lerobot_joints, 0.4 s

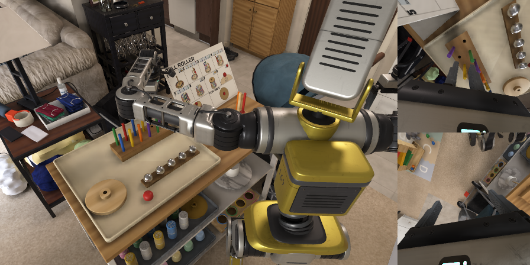R joints 51 85 -24 125 -76 114 -138, 298 -358 294, 0 0 -100, 0 100 0, 110. L joints 95 73 -96 77 -88 89 -84, 445 499 188, 0 0 -100, -100 -3 0, 25. Torso joints 386. Base. Camera -483 281 858, 74 2 -67, 3 -100 0
{"right_j1.pos": 50.7, "right_j2.pos": 84.5, "right_j3.pos": -23.7, "right_j4.pos": 125.4, "right_j5.pos": -76.4, "right_j6.pos": 114.0, "right_j7.pos": -138.3, "right_grip.pos": 100, "left_j1.pos": 95.2, "left_j2.pos": 73.1, "left_j3.pos": -95.7, "left_j4.pos": 77.3, "left_j5.pos": -88.2, "left_j6.pos": 89.5, "left_j7.pos": -84.3, "left_grip.pos": 23, "t1.pos": 386.3, "forward.pos": 0.0, "left.pos": 0.0, "turn_left.pos": 0.0}

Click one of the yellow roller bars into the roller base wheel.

{"right_j1.pos": 50.8, "right_j2.pos": 84.5, "right_j3.pos": -23.7, "right_j4.pos": 125.4, "right_j5.pos": -76.4, "right_j6.pos": 114.0, "right_j7.pos": -138.3, "right_grip.pos": 100, "left_j1.pos": 91.9, "left_j2.pos": 76.2, "left_j3.pos": -95.8, "left_j4.pos": 70.2, "left_j5.pos": -88.3, "left_j6.pos": 86.3, "left_j7.pos": -92.0, "left_grip.pos": 23, "t1.pos": 386.2, "forward.pos": -0.1, "left.pos": 0.0, "turn_left.pos": 0.0}
